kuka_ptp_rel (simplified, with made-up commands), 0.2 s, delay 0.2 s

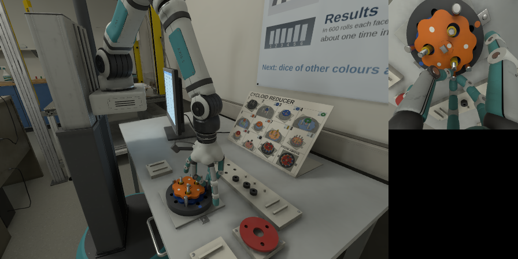R joints 56 42 114 0 24 -70, 323 -388 66, 0 0 -100, 97 24 0, 10, tips 0 -13 146, 90 -29 145, 9 11 147, -7 10 147, -89 -29 145. Torso joints 671. Base. Camera 162 -835 436, 25 90 -37, 96 -28 -3

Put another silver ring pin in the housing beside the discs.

PTP_REL {A1 -1.01, A2 -5.30, A3 1.75, A4 -0.04, A5 3.54, A6 0.54}
GRIP(27.0)
SET_thumb({thumb_x 0.0, thumb_y 2.0, thumb_z 0.6})
SET_index({index_x 8.0, index_y -2.0, index_z -6.1})
SET_middle({middle_x -1.2, middle_y -1.0, middle_z 1.1})
SET_ring({ring_x 1.2, ring_y -1.5, ring_z 1.1})
SET_little({little_x -3.5, little_y -0.6, little_z -2.2})
